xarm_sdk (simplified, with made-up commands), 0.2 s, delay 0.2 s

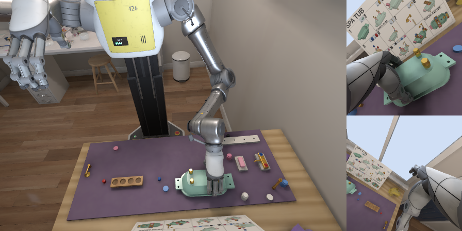R 556 -90 568, 0 0 -100, 100 0 0, 104, tips 6 -39 115, 25 142 112, 7 143 112, -12 143 108. L 632 294 54, 0 0 -100, -100 3 0, 84, tips 10 -1 134, 25 -100 136, 7 -101 135, -11 -101 131. Base. Camera 947 163 780, -69 1 -72, 6 100 -5
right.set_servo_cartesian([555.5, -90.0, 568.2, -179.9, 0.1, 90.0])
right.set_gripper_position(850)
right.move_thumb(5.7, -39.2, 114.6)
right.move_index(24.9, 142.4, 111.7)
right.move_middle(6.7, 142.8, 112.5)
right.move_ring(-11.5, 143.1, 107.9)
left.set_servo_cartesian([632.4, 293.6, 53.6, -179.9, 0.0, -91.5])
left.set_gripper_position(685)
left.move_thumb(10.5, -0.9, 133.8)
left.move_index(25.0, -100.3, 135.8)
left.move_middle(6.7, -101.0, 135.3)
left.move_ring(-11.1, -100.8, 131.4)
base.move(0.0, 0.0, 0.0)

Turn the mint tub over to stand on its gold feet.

right.set_servo_cartesian([555.4, -90.2, 568.3, -179.9, 0.1, 90.0])
right.move_thumb(5.8, -38.9, 115.1)
right.move_index(24.8, 141.9, 112.0)
right.move_middle(6.6, 142.8, 112.4)
left.set_servo_cartesian([631.3, 287.3, 122.6, -178.2, -7.6, -93.8])
left.set_gripper_position(563)
left.move_thumb(11.3, -25.1, 133.5)
left.move_index(24.4, -88.3, 136.4)
left.move_middle(6.6, -94.8, 135.2)
left.move_ring(-11.3, -97.4, 131.6)
base.move(0.1, -0.1, 0.0)
